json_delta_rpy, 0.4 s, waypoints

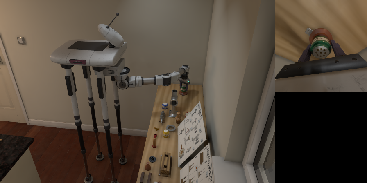R 734 438 53, 0 1 -100, -78 62 0, 63. Base. Camera 760 -1635 1235, -20 84 -51, 98 22 -3

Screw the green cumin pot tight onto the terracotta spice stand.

{"arm": {"position": {"x": 0.6, "y": -0.5, "z": -0.1}, "rotation": {"roll": -0.1, "pitch": -0.1, "yaw": -6.8}, "grip": 0.48}, "base": {"forward": 0.0, "left": 0.1, "turn_left": 0.0}}
